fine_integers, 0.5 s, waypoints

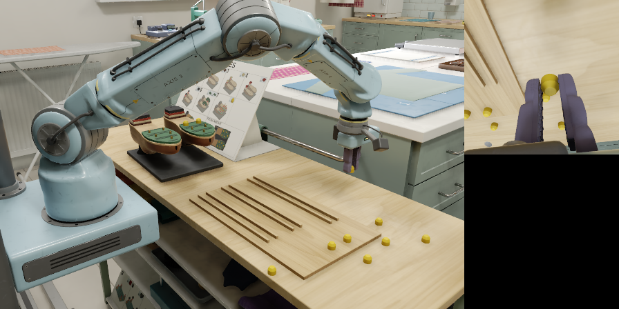R 601 -266 860, 0 0 -100, 100 1 0, 15. Base. Camera -160 -842 1258, 55 75 -37, 80 -59 -1
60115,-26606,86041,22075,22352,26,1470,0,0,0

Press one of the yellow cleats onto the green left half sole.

51383,-9456,89758,22080,22337,-119,0,-3,11,0
